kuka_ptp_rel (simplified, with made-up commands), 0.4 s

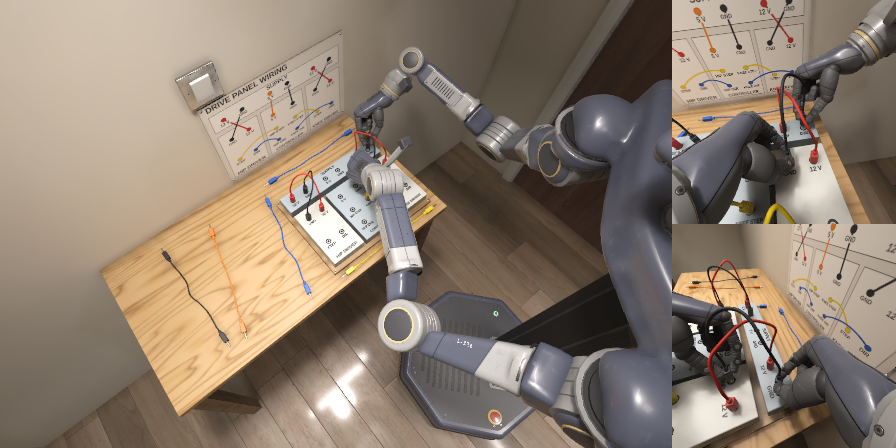R joints 69 48 -40 65 75 -90 -26, 486 -420 77, -9 52 -85, 99 17 0, 0, tips 15 37 124, 16 57 126, 6 45 64, -10 43 57, -22 42 52. L joints -24 63 -65 52 47 -44 53, 457 -332 78, -25 -45 -86, -86 50 -2, 0, tips 16 -39 124, 16 -59 125, 7 -45 63, -10 -43 56, -22 -42 51. Torso joints 554. Base. Camera 409 293 957, 12 -44 -89, -98 -19 -3

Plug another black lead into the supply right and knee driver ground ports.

R: PTP_REL {A1 -0.06, A2 -1.14, A3 -0.14, A4 -1.22, A5 -0.57, A6 0.99, A7 -1.80}
R: SET_thumb({thumb_x -0.2, thumb_y -3.0, thumb_z 2.5})
R: SET_index({index_x -1.0, index_y 2.3, index_z 2.6})
R: SET_middle({middle_x -0.3, middle_y 0.5, middle_z -1.1})
R: SET_little({little_x -0.1, little_y 1.0, little_z -0.9})
L: PTP_REL {A1 -0.18, A2 -1.53, A3 -0.09, A4 -1.18, A5 -0.44, A6 1.85, A7 -0.76}
